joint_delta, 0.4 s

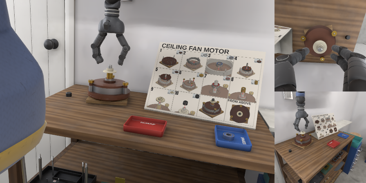R joints 112 13 -119 85 -68 23 68, 854 -5 179, 0 0 -100, -5 100 0, 70, tips 0 -47 176, 15 46 178, -15 46 178. Torso joints 683. Base. Camera -189 -428 350, 93 26 -26, 29 -96 7

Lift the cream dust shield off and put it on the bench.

R481498486500522483505501t500499500i500500500m500501500 T499 B500500500
